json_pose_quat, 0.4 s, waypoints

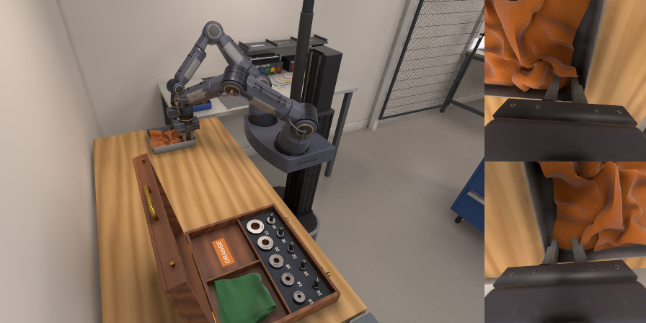R 480 -265 19, 0 3 -100, 100 -1 0, 27. L 479 -126 20, 0 -3 -100, -100 1 0, 24. Base. Camera 740 1033 772, -35 -72 -60, -91 42 2
{"right": {"position": [0.480, -0.265, 0.019], "rotation": [0.011, -0.710, -0.704, -0.013], "gripper": 0.027}, "left": {"position": [0.479, -0.126, 0.020], "rotation": [0.010, 0.705, -0.709, 0.011], "gripper": 0.024}, "base": [0.000, 0.000, 0.000]}

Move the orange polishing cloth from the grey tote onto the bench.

{"right": {"position": [0.480, -0.264, 0.014], "gripper": 0.023}, "left": {"position": [0.479, -0.125, 0.014]}}
